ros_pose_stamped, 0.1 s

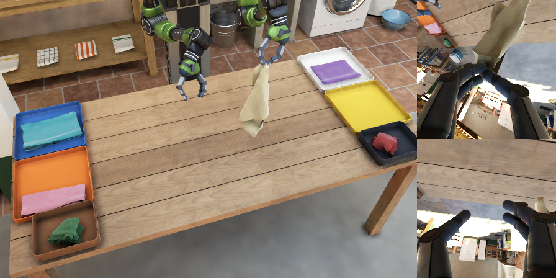R 547 -159 296, 55 -5 -84, -15 98 -15, 53, tips 0 -35 145, 12 34 147, -12 35 146. L 645 115 471, 40 -53 -75, 46 82 -34, 0, tips 0 2 145, 12 -9 147, -12 -11 146. Base. Camera 1743 -484 1393, -64 21 -74, 32 95 0
right_pose: {position: {x: 0.5466, y: -0.1591, z: 0.2960}, orientation: {x: -0.093, y: 0.953, z: -0.051, w: 0.283}}
right_gripper: {position: 0.0527}
right_thumb: {thumb_x: 0.0000, thumb_y: -0.0353, thumb_z: 0.1455}
right_index: {index_x: 0.0115, index_y: 0.0343, index_z: 0.1468}
right_middle: {middle_x: -0.0115, middle_y: 0.0347, middle_z: 0.1465}
left_pose: {position: {x: 0.6454, y: 0.1147, z: 0.4711}, orientation: {x: 0.181, y: 0.918, z: -0.237, w: 0.263}}
left_gripper: {position: 0.0000}
left_thumb: {thumb_x: 0.0000, thumb_y: 0.0022, thumb_z: 0.1452}
left_index: {index_x: 0.0115, index_y: -0.0090, index_z: 0.1469}
left_middle: {middle_x: -0.0115, middle_y: -0.0112, middle_z: 0.1457}
base: {forward: 0.0000, left: 0.0000, turn_left: 0.000}

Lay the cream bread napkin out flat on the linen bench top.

right_pose: {position: {x: 0.5337, y: -0.1596, z: 0.2751}, orientation: {x: -0.059, y: 0.939, z: -0.061, w: 0.334}}
right_thumb: {thumb_x: 0.0000, thumb_y: -0.0351, thumb_z: 0.1459}
right_index: {index_x: 0.0115, index_y: 0.0346, index_z: 0.1468}
right_middle: {middle_x: -0.0115, middle_y: 0.0340, middle_z: 0.1467}
left_pose: {position: {x: 0.6405, y: 0.1102, z: 0.4631}, orientation: {x: 0.102, y: 0.910, z: -0.290, w: 0.279}}
left_thumb: {thumb_x: 0.0000, thumb_y: -0.0049, thumb_z: 0.1421}
left_index: {index_x: 0.0115, index_y: -0.0024, index_z: 0.1442}
left_middle: {middle_x: -0.0115, middle_y: -0.0079, middle_z: 0.1446}
base: {forward: -0.0002, left: 0.0002, turn_left: 0.000}
